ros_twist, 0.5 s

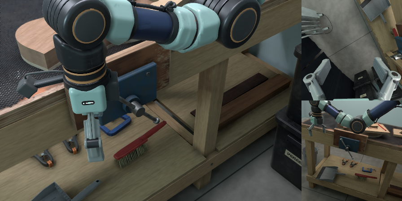R 463 254 953, 0 0 -100, 0 -100 0, 96. Base. Camera 415 701 1414, -8 -75 -65, -99 12 -1

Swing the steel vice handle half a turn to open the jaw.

twist: {linear: {x: 0.000, y: 0.000, z: -0.064}, angular: {x: 0.00, y: 0.00, z: 0.00}}
gripper: {position: 0.096}
cmd_vel: {linear: {x: 0.000, y: 0.001}, angular: {z: 0.000}}
